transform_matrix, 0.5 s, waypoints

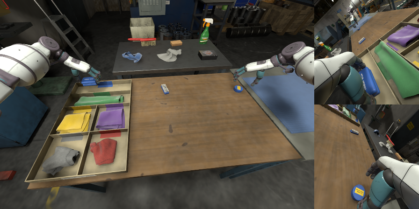R 775 -660 892, 7 -5 -100, 58 82 0, 86, tips 21 5 153, 29 111 155, 5 111 155. L 871 379 901, 9 0 -100, 0 100 0, 87, tips 22 -5 154, 30 -112 155, 6 -112 155. Base. Head -6 50. Camera 205 -7 1409, 63 -6 -77, -10 -100 0
right matrix: -0.813 0.578 0.071 0.775 0.576 0.816 -0.048 -0.660 -0.086 0.002 -0.996 0.892; gripper: 0.086; thumb: 0.021 0.005 0.153; index: 0.029 0.111 0.155; middle: 0.005 0.111 0.155
left matrix: -0.996 -0.005 0.085 0.871 -0.005 1.000 -0.004 0.379 -0.085 -0.005 -0.996 0.901; gripper: 0.087; thumb: 0.022 -0.005 0.154; index: 0.030 -0.112 0.155; middle: 0.006 -0.112 0.155
base: 0.000 0.000 0.000
head: -0.099 0.881

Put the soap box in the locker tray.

right matrix: -0.812 0.580 0.069 0.775 0.578 0.815 -0.048 -0.660 -0.084 0.001 -0.996 0.891; middle: 0.006 0.112 0.155
left matrix: -0.996 0.003 0.086 0.876 0.004 1.000 0.005 0.412 -0.086 0.005 -0.996 0.896; gripper: 0.072; thumb: 0.022 -0.022 0.153; index: 0.030 -0.101 0.155; middle: 0.006 -0.107 0.155
